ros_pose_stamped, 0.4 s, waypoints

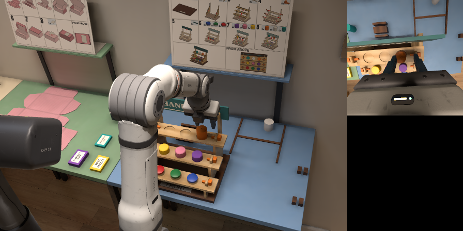R 511 -201 226, 27 -12 -96, -40 -92 0, 47. Base. Camera -417 -141 1090, 75 4 -66, -4 -99 -11
pose: {position: {x: 0.5110, y: -0.2013, z: 0.2263}, orientation: {x: 0.968, y: -0.201, z: 0.144, w: 0.031}}
gripper: {position: 0.0467}
base: {forward: 0.0000, left: 0.0000, turn_left: 0.000}

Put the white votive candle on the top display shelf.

pose: {position: {x: 0.4847, y: -0.3125, z: 0.2259}, orientation: {x: 0.958, y: -0.198, z: 0.201, w: 0.042}}
gripper: {position: 0.0517}
